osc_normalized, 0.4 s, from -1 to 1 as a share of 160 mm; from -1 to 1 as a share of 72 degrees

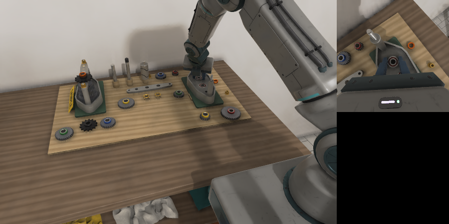R 697 41 60, 42 -27 -87, -53 -85 0, 31. Base. Camera -132 403 613, 74 -20 -64, -27 -96 -1

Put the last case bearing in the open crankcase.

[0.000, 0.000, 0.000, 0.000, 0.000, 0.000, 0.14, 0.000, 0.000, 0.000]
